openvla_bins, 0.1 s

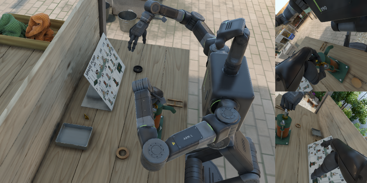R 2 -260 1519, -11 74 66, -64 45 -62, 96, tips 15 -12 123, 24 103 125, 7 106 125, -10 40 66, -21 39 60. L 83 72 1326, -7 70 71, -64 51 -57, 5, tips 17 -33 106, 18 -61 107, 6 -45 63, -10 -42 56, -22 -42 51. Base. Camera 2000, 6 -70 -71

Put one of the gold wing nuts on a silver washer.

128 128 128 128 128 128 255 128 128 128 128 128 128 128 128 128 128 128 128 128 128 128 128 129 130 128 128 128 0 128 128 128 128 128 128 128 128 128 128 128 128 128 128 128 128 128 128
